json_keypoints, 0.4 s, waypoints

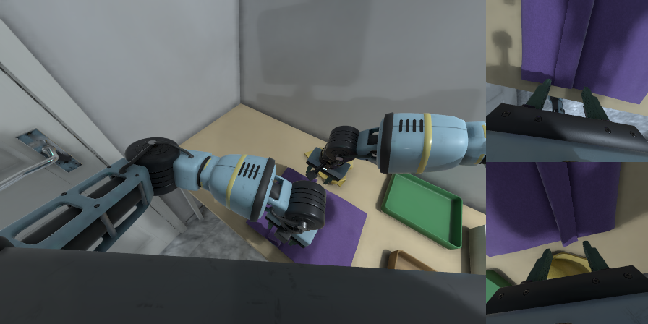R 516 -253 66, 19 -9 -98, 59 81 4, 60. L 309 -101 65, 2 3 -100, -59 -80 -4, 60. Base. Head 3 52. Camera 171 4 564, 62 3 -78, 5 -100 0
{"right": {"points": [492.7, -242.5, 182.9, 492.4, -285.3, 63.9, 539.3, -221.1, 67.3]}, "left": {"points": [306.3, -104.9, 185.4, 285.2, -133.3, 64.0, 332.5, -69.1, 67.0]}, "base": [0.0, 0.0, 0.000], "head": [0.051, 0.900]}

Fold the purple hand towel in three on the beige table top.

{"right": {"points": [499.5, -231.4, 196.6, 496.0, -278.4, 79.4, 542.9, -214.2, 79.1]}, "left": {"points": [312.5, -95.3, 199.4, 289.0, -126.8, 79.2, 336.4, -62.6, 79.6]}, "base": [-0.1, 0.1, 0.000]}
